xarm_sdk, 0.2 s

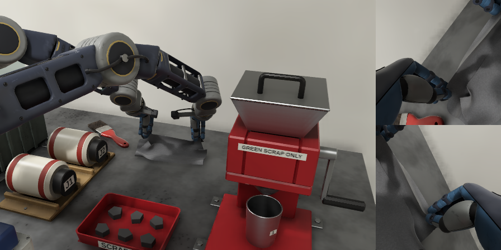R 889 -333 58, 0 0 -100, 92 39 0, 0, tips 13 33 104, 17 44 105, 3 42 105, -10 38 102. L 862 -179 57, 0 1 -100, -100 1 0, 0, tips 13 -33 106, 17 -44 106, 4 -37 104, -11 -38 102. Camera -31 -596 580, 85 27 -45, 30 -95 1
right.set_servo_cartesian([888.7, -332.6, 57.8, 179.9, -0.2, 113.1])
right.set_gripper_position(0)
right.move_thumb(13.4, 33.3, 103.7)
right.move_index(17.4, 44.4, 105.3)
right.move_middle(3.1, 42.2, 104.6)
right.move_ring(-10.2, 38.3, 101.9)
left.set_servo_cartesian([862.0, -179.0, 56.7, 180.0, 0.3, -90.7])
left.set_gripper_position(0)
left.move_thumb(13.4, -33.1, 105.6)
left.move_index(17.1, -43.8, 106.0)
left.move_middle(4.0, -36.5, 104.0)
left.move_ring(-11.0, -37.8, 101.7)

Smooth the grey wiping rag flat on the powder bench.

right.set_servo_cartesian([843.1, -342.7, 41.5, 180.0, -0.2, 112.9])
right.move_thumb(13.8, 43.1, 100.1)
right.move_index(16.9, 38.2, 103.2)
right.move_middle(3.7, 39.9, 104.1)
left.set_servo_cartesian([817.1, -188.7, 39.8, 179.9, 0.4, -90.8])
left.move_thumb(14.3, -48.5, 100.2)
left.move_index(16.5, -32.6, 102.2)
left.move_middle(4.1, -35.4, 103.4)
left.move_ring(-11.0, -38.7, 101.7)
